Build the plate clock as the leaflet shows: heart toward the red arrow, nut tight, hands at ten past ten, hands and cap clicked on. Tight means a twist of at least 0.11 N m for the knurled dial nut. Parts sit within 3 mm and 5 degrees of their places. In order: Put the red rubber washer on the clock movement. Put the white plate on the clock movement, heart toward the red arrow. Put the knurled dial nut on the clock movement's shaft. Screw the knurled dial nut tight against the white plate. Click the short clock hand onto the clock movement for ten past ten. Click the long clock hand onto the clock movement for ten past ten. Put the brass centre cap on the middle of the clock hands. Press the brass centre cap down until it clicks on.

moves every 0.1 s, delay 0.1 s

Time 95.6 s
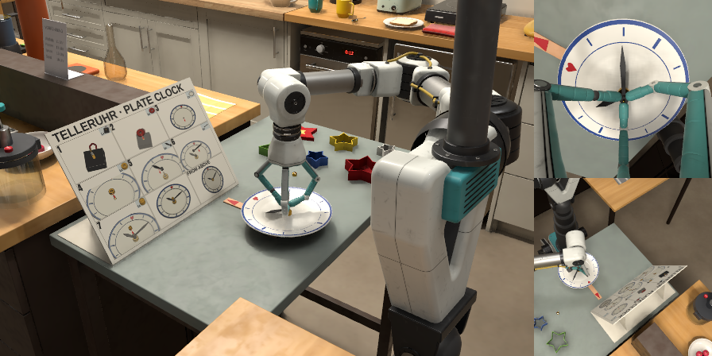C529 R509677517500600500581500441008t500491666i510506665m491506665e586611560

Rt500498500i501501500m498501501
R501497498t500497500i502501500m498501501
R501493498t500497500i502502500m498502500
R500489498t500494501i504502501m495502501
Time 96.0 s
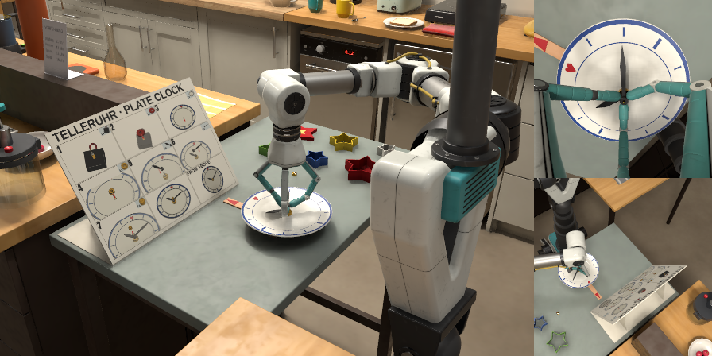C529 R509678517501600500581500441012t500489666i512507666m490507666e586611560

R500489499
R500491499t500496501i502501501
Ri501501501m499500501
Rm499500501
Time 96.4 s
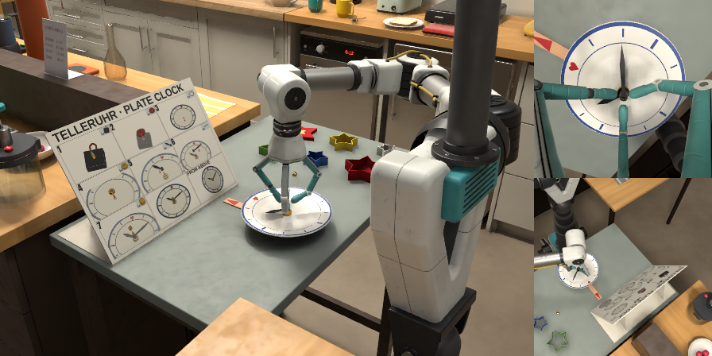C529 R509675517500600500581500441023t500482667i515509667m485509667e585609560

hold
hold
R500491500
R500484504500501500500
R502481519500503500500
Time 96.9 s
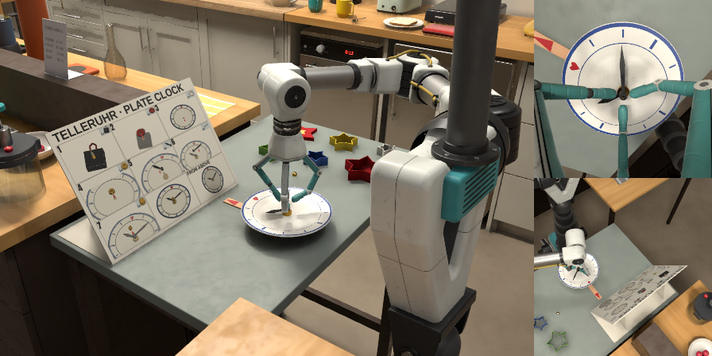C529 R509673518500600500581500441024t500482667i516509667m484509667e586608560

R505483536500505500500
R508489551500507500500
R508494560500508500500
R508497564500508500500
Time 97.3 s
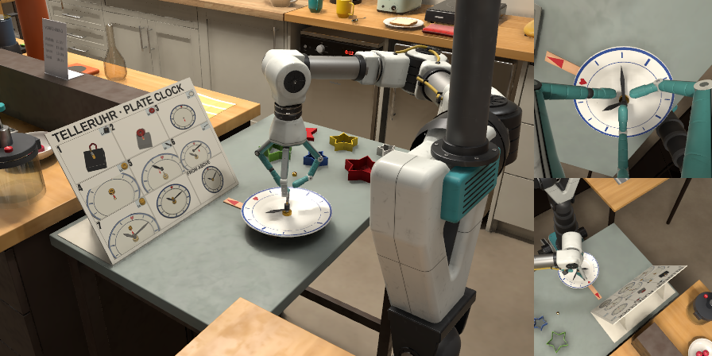C529 R510669527500600500578500437024t500482667i516509667m484509668e591607561

R508498565500508500500
R509498565501508500500
R509499565501509500500
R509501565501509500500e515496499
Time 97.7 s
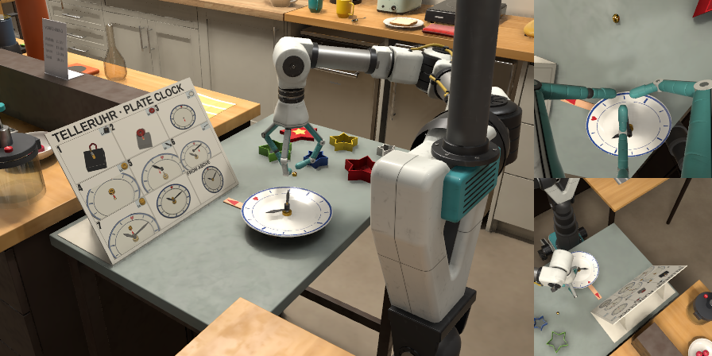C529 R513668552500600499571499429024t500482667i516509667m484509668e601606560

R509506563501508500500
R508518554501507500500
R506529541501505500500
R503533524
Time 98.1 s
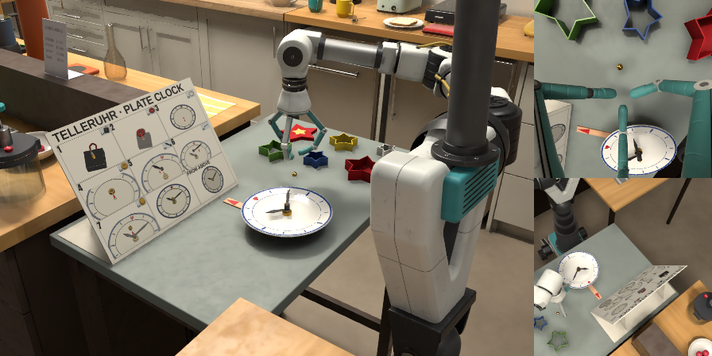C529 R516672572501600499564499423024t500482667i516509667m484509668e603607560

R501529511
R500518503501501501500
hold
hold
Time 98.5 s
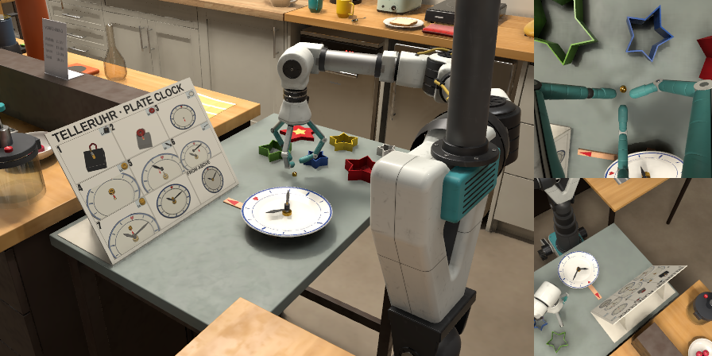C529 R516681577500600499562499422024t500482667i516509667m484509668e604609560

hold
R500499498
hold
R500503498
R500509498
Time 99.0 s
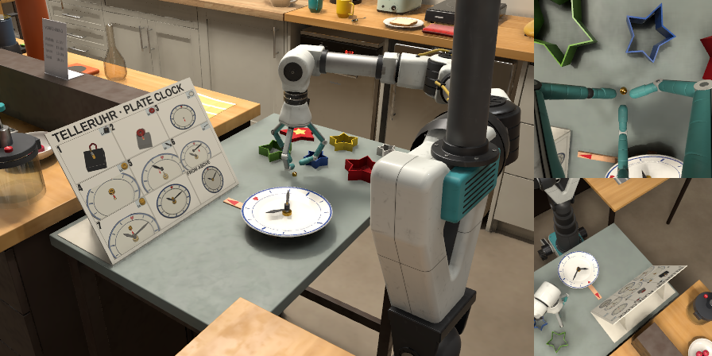C529 R516681577500600500562500422024t500482667i516509667m484509668e604609560

R500515498
R500518498
R500517498
R501514498
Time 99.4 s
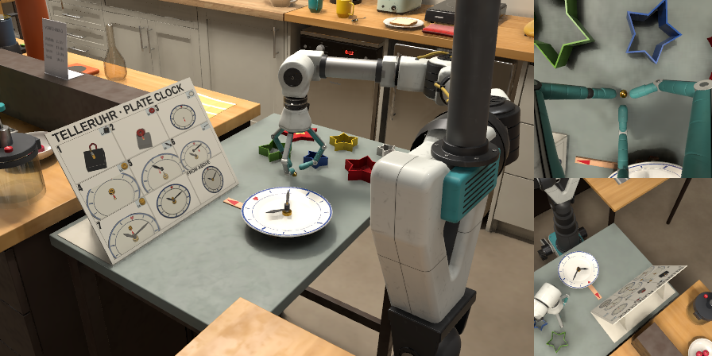C529 R516686577500600500562500422024t500482667i516509667m484509668e604611560

R500509499
R500505499
hold
Rt500499501
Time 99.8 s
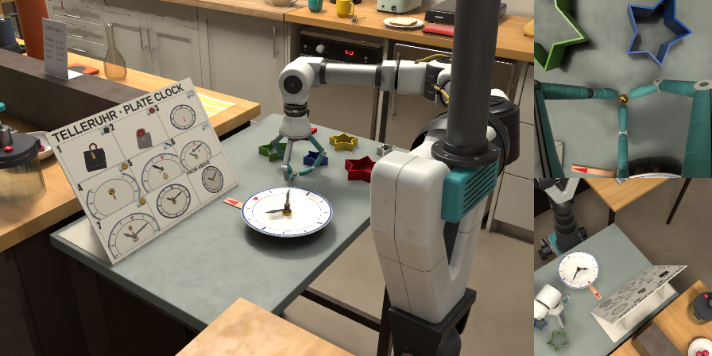C529 R516689577500600500562500422023t500483666i516509667m484509667e604612559

hold
Rt500499502
Rt500501501i498499500m502499500
Rt500504501i496498500m504497500
hold
Rt500504501i496497500m504498500
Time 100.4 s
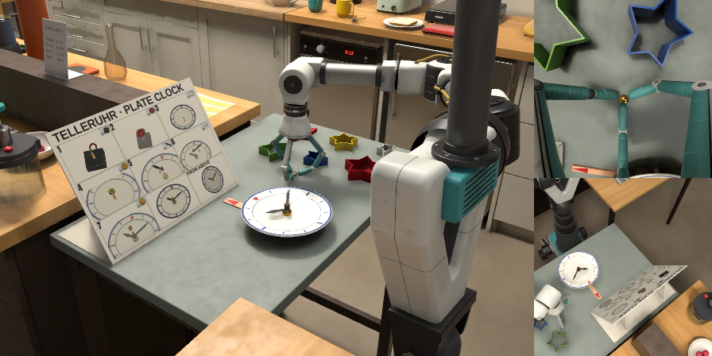C529 R516689577499600500562500422015t500486666i512508667m488507667e604612559

Rt500504501i496497500m504498500
Ri496498500m504498500
Rt500500501i501501500m500501500
Rt500501499i497499498m503499498
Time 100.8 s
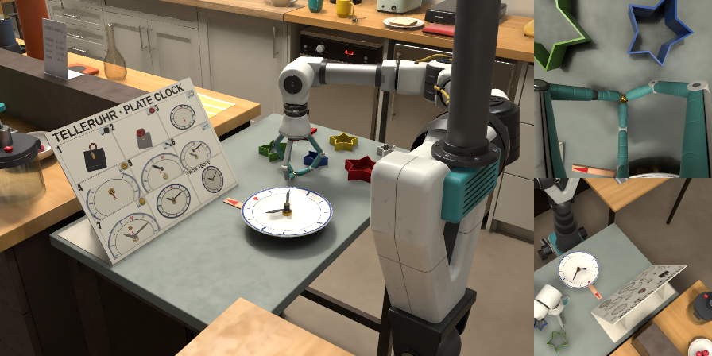C529 R516689577499600500562500422010t500489667i511506668m490506668e604612559

Rt500503498i495497497m505497497
Rt500502499
Rm504498498
hold
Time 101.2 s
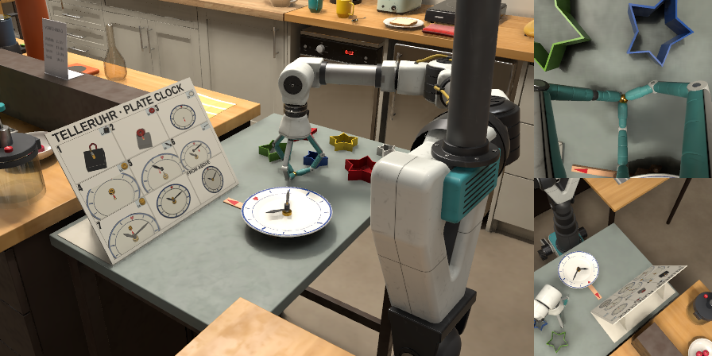C529 R516690577500600500562500422009t500490666i510505667m490505667e604612559

hold
R501496498
R501490498
R501480498
R500470497i496498498
R499457492
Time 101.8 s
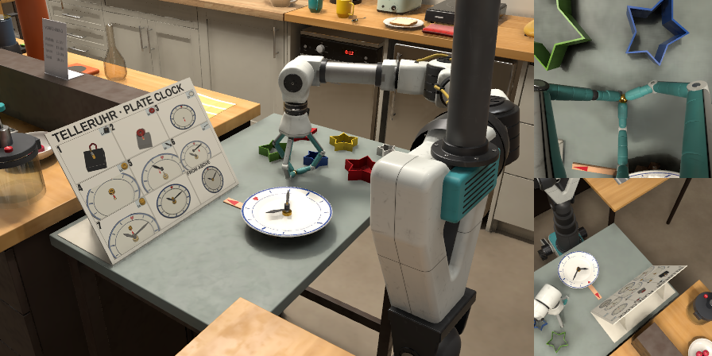C529 R516686576500600500562500422009t500489666i510505667m490505667e604611560

R498448482
R496454464
R494466447e496489501
R492482434e493494501
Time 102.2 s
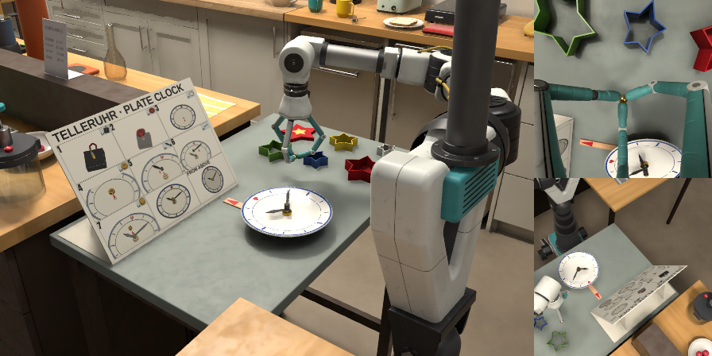C529 R515672570499600500562500422009t500489666i510505667m490505667e604606560

R491491429
R491497426
R491499426
R492499426
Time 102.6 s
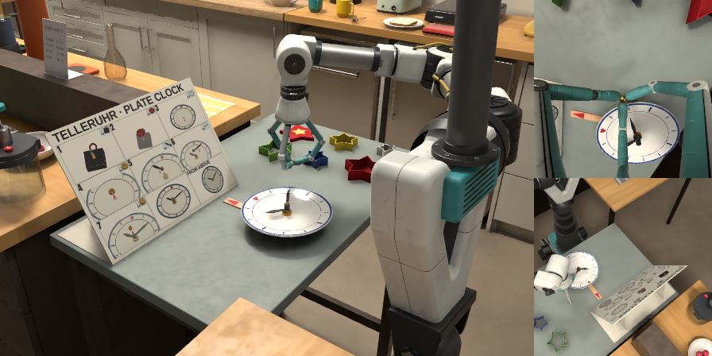C529 R513669550500600501562501422009t500489666i510505667m490505667e600606560

R492499427
R493503435
R494507446
R496511464
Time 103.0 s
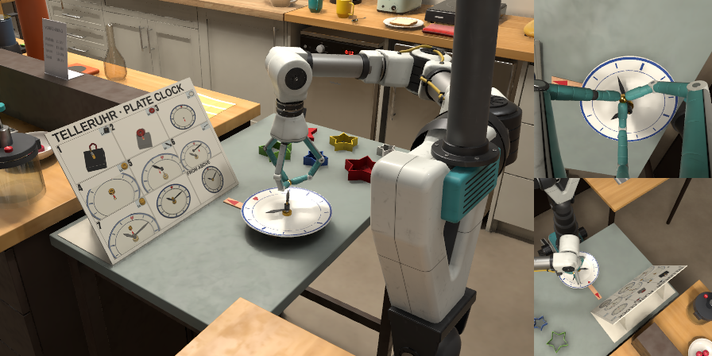C529 R510669527500600501562501422009t500489666i510505667m490505667e591607561

R498511480
R500508491
hold
R500501498
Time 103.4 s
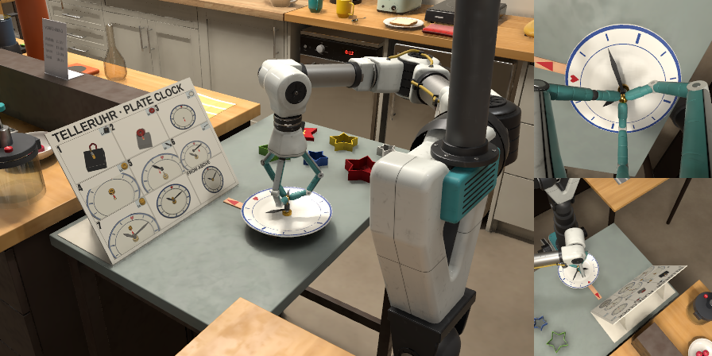C529 R509673517500600500562500422009t500489666i510505667m490505667e586609560

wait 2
R500499499
hold
R500500499
R500502499t500503499m504499499
Re503498500
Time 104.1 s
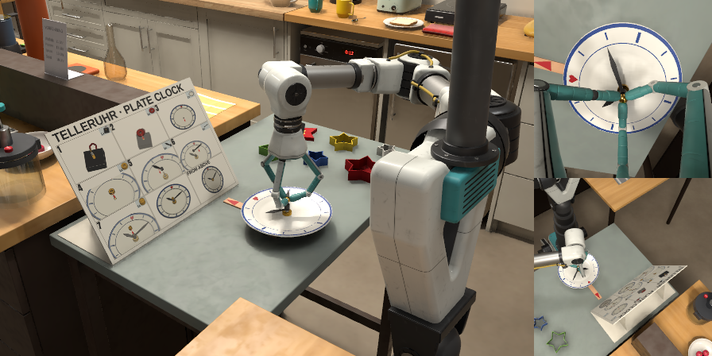C529 R509673517500600500562500422009t500489666i510505667m490505667e586610560

R500503499
R500502499
R500502499
R500501499
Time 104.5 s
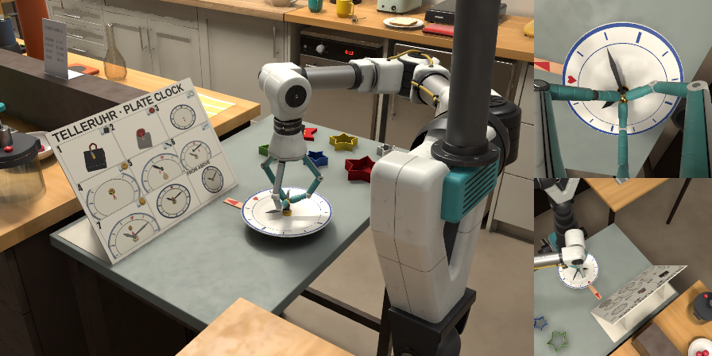C529 R509674518500600500562500422009t500490666i510505667m490506667e586609560

hold
hold
Rt500502499i497499499m503499499
Rt500501500i499500500m501499500
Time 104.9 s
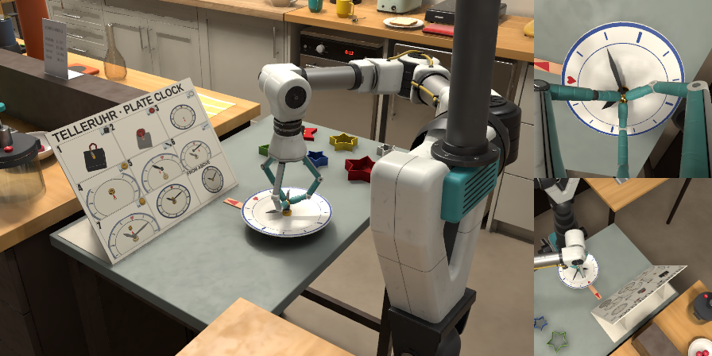C529 R509675518500600500562500422009t500490666i510505667m490506667e586609560

Rt500499500i501500500m499500500
Rt500498500i501500500m499501500
Rt500498500i502501500m499501500
Rt500497500i502501500m498502500
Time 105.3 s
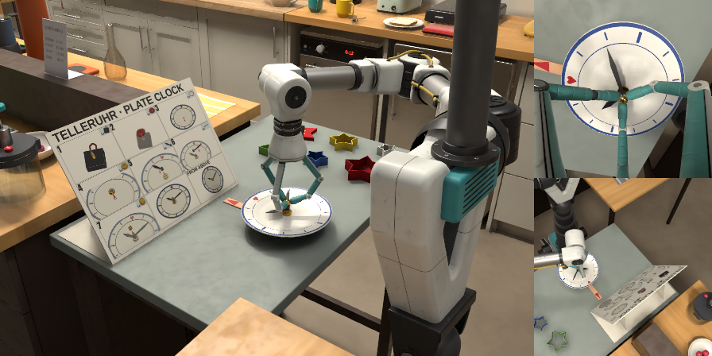C529 R509675518500600500562500422012t500488666i511506667m489506668e586609560

Ri502501500m498502500
Rt500498500m498501500
Rt500498501i501501500
R500497498i501501500m499500500
R500495498
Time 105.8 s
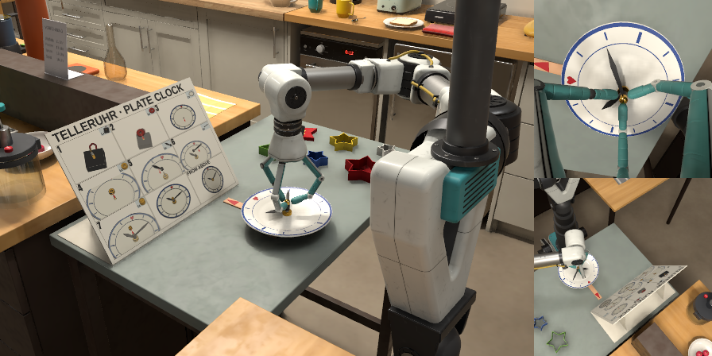C529 R509675518500600500562500422019t500484667i514508667m486508668e586609560

R500490498
R500486499
R500488499
hold
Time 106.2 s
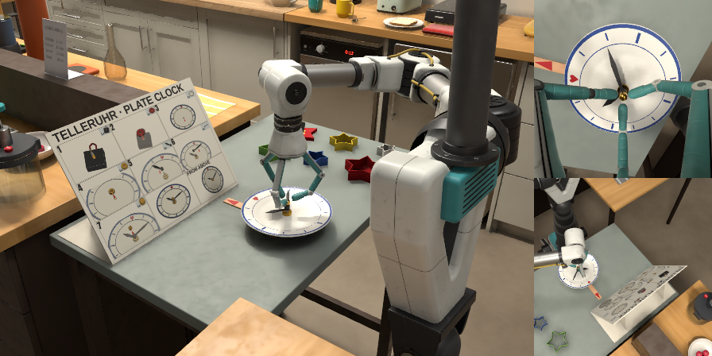C529 R509671518500600500562500422019t500484667i514508667m486508668e586608560

R500497498
hold
hold
Rt500505500i496498500m505498500
hold
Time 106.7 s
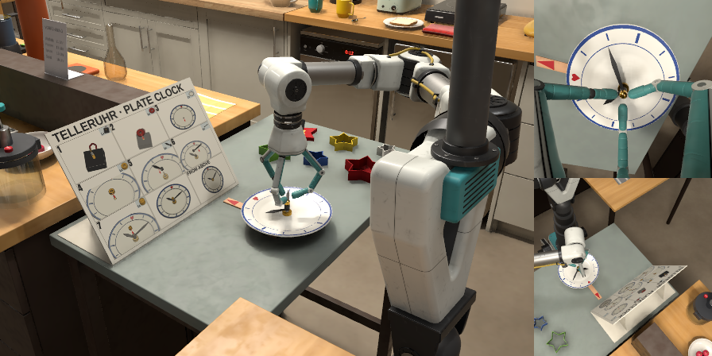C529 R509671517500600500562500422017t500485667i513508667m487507668e586608560

Rt500505500i496498500m505497500
Rt500505500i496498500m504497500
Rt500505500i496498500m504497500
Rt500505500i496497500m505497500
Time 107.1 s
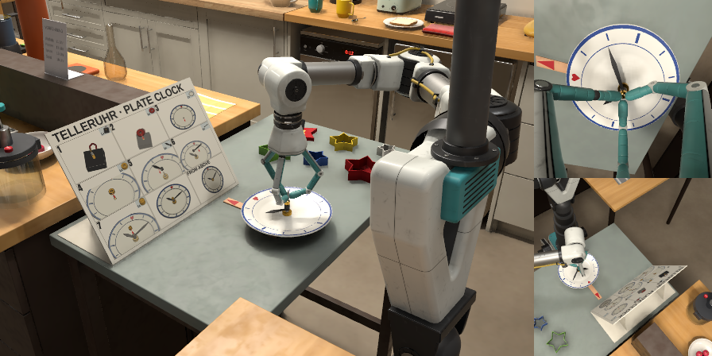C529 R509671517500600500562500422003t500493667i508505667m493504668e586608560

Rt500505500i496497500m505497500
Ri496497500
R500500499t500502498i498499498m503498497
R500502499t500504497i496498497m505497496
R500504499
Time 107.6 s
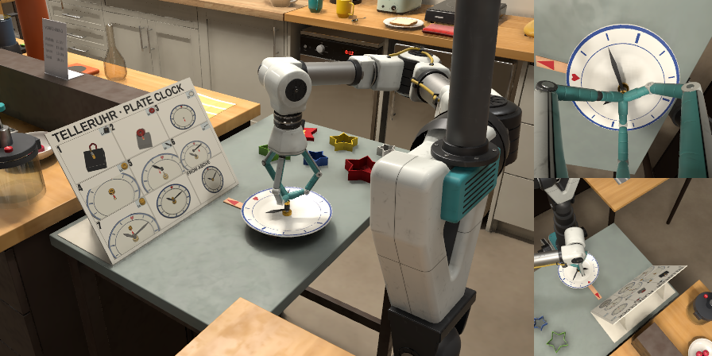C529 R509671518500600500562500422000t500495668i505503667m495503668e586608560

R500505499
R500505498
R500506498t500505498i495497498m506496497
R500506498t500505498
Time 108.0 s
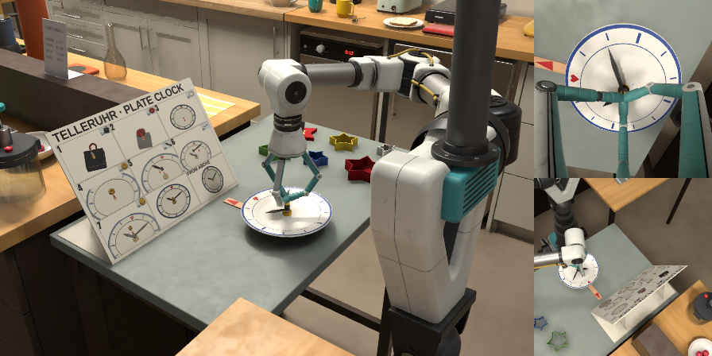C529 R509672518500600500562500422000t500496667i505504667m496503668e586609560

Ri495496497
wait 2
R501503498t500503498i496497498m505496497
R501501498t500497500i501500500m499500499
R501499498t500490500i507504500m493504500
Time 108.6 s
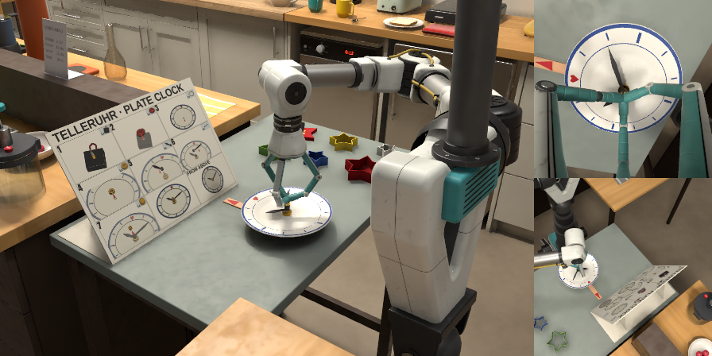C529 R509673518500600500562500422000t500495666i505503667m496503667e586609560

R500496499t500489501i509505501m490505501
R500493499m490505502
R500492498m495503501
R500494498m499501500
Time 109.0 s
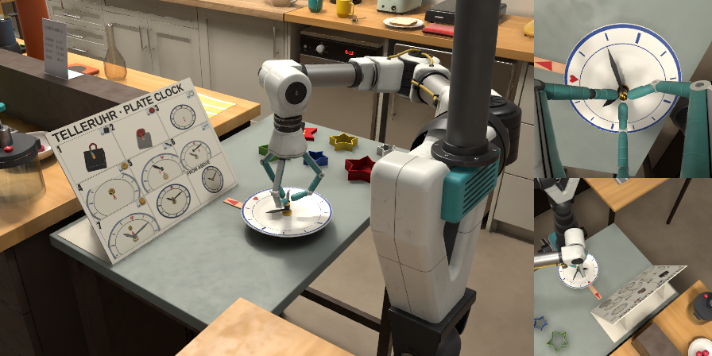C529 R509672518500600500562500422019t500484667i514508667m485508668e586608560

hold
hold
hold
R500489499t500497500i503502500m498501500
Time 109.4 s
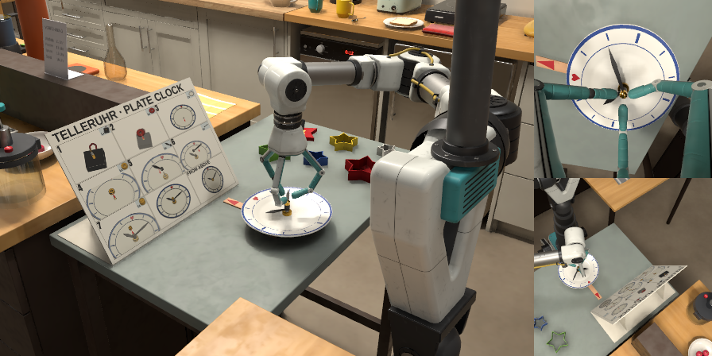C529 R509671517500600500562500422020t500484667i514508667m485509668e586608560

R500478499t500491500i508504500m493504500
R500461499t500487500i512507500m489506500
R500448498t500487509i512507509m488507509
R500439498e495469499
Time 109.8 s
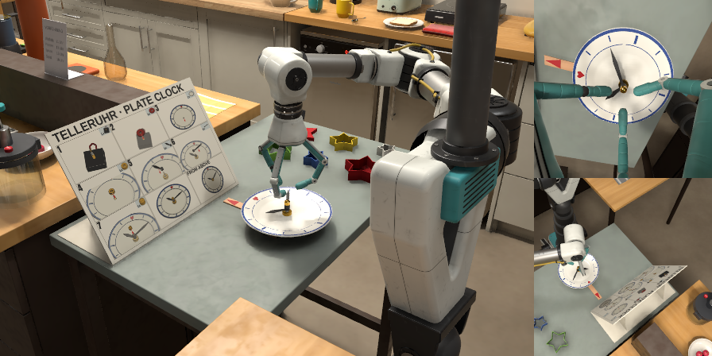C529 R509663518500600500562500422042t500472668i524514668m476514668e585606560

R500437498i503502507e497459498
R500445498e500462498
R500458498e501467497
R500475498
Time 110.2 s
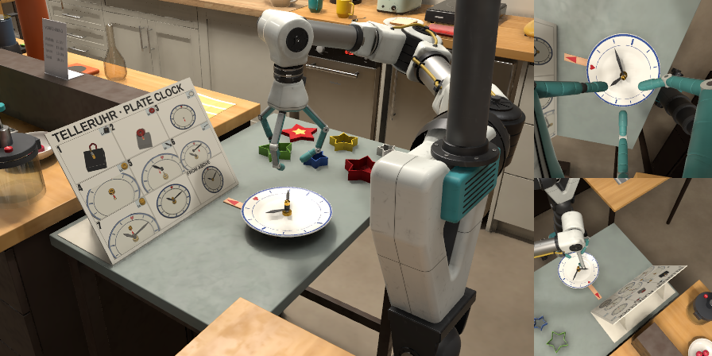C529 R509643517500600500562500422055t500466677i529517677m470517677e584592560

hold
hold
hold
hold
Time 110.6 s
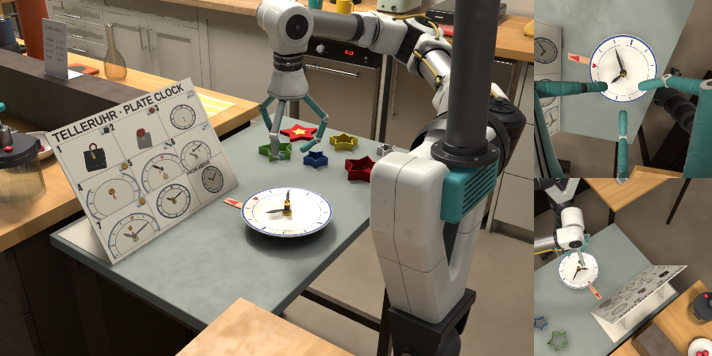C529 R509640518500600500562500422055t500466677i529517677m470517677e584589560

hold
hold
hold
hold
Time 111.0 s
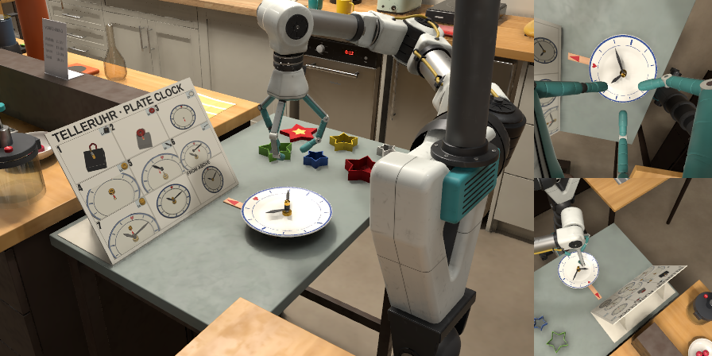C529 R509640517500600500562500422055t500466677i529517677m470517677e584589560

hold
hold
hold
hold
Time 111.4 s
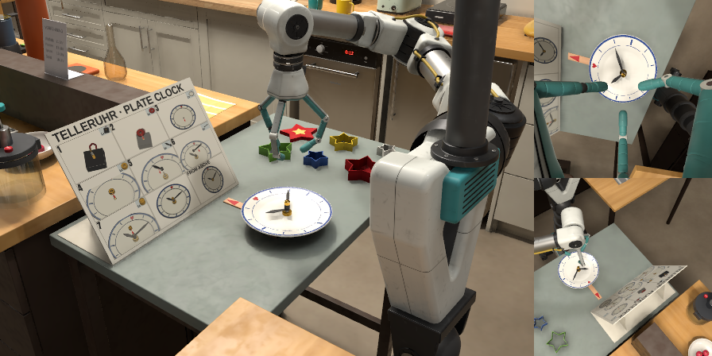C529 R509640517500600500562500422055t500466677i529517677m470517677e584589560

done
